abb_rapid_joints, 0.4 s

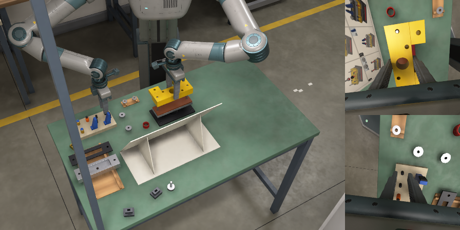R joints 55 60 -93 129 -125 77 -39, 387 -292 64, 0 -1 -100, 92 39 0, 29. L joints 82 18 -112 129 67 -77 -131, 379 33 141, 2 0 -100, -92 -39 -2, 56. Torso joints 898. Base. Camera 1651 -117 1506, -64 8 -77, 10 100 2
T_ROB_R: MoveAbsJ [55.2,59.7,-93.1,129.1,-125.5,76.8,-38.9], vmax, fine, tool0;
T_ROB_R: g_MoveTo 29.5;
T_ROB_L: MoveAbsJ [81.6,17.6,-111.7,128.7,67.1,-77.3,-131.4], vmax, fine, tool0;
T_ROB_L: g_MoveTo 55.9;
Set_torso [897.6];
Set_base [0.0,0.0,0.0];

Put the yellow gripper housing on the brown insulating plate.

T_ROB_L: MoveAbsJ [79.5,18.8,-112.9,127.4,64.5,-75.2,-132.9], vmax, fine, tool0;
T_ROB_L: g_MoveTo 45.5;
Set_base [0.0,-0.1,0.0];
